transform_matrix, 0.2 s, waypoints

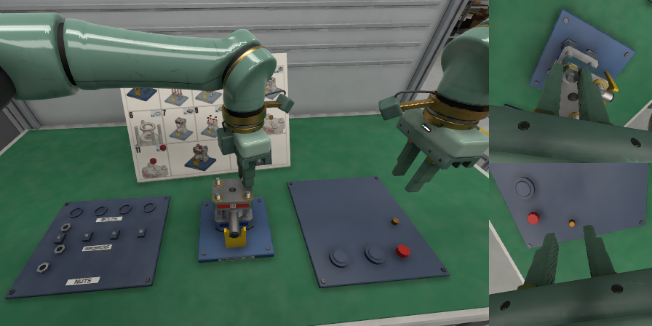R 469 -295 142, 0 0 -100, 100 8 0, 30. L 499 -4 115, -1 -3 -100, -94 -34 2, 18. Base. Camera 184 0 431, 75 0 -67, 0 -100 0
right matrix: -0.081 0.997 -0.002 0.469 0.997 0.081 0.000 -0.295 0.001 -0.002 -1.000 0.142; gripper: 0.030
left matrix: 0.336 -0.942 -0.014 0.499 -0.942 -0.335 -0.026 -0.004 0.020 0.022 -1.000 0.115; gripper: 0.018
base: 0.000 0.000 0.000

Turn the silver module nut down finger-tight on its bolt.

right matrix: -0.084 0.996 0.002 0.469 0.996 0.084 -0.001 -0.294 -0.001 0.002 -1.000 0.142
left matrix: 0.324 -0.946 -0.016 0.499 -0.946 -0.323 -0.025 -0.005 0.019 0.023 -1.000 0.115; gripper: 0.000
